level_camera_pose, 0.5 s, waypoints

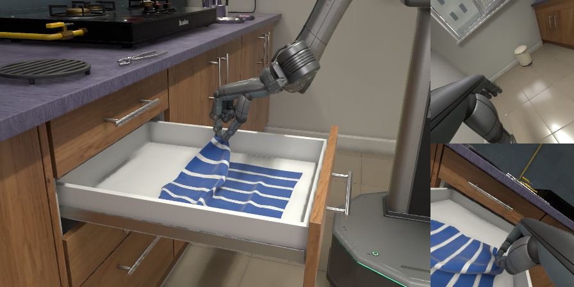R 18 345 980, -27 96 3, -89 -26 37, 0, tips 18 46 148, 19 63 150, 7 52 86, -12 48 77, -25 47 70. L 704 86 401, 0 100 0, 31 0 95, 114, tips 18 13 147, 25 -124 148, 5 -125 149, -15 -125 145, -33 -123 122. Camera 998, 0 35 94, 100 -1 0
R505586495473596503411474537000t500500500i500500500m500500500r500500500l500500500 L676521350500600500531500595114t500500500i500500500m500500500r500500500l500500500

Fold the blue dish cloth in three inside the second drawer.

R506579493455589504415456528000t500502500i500498499r500500499
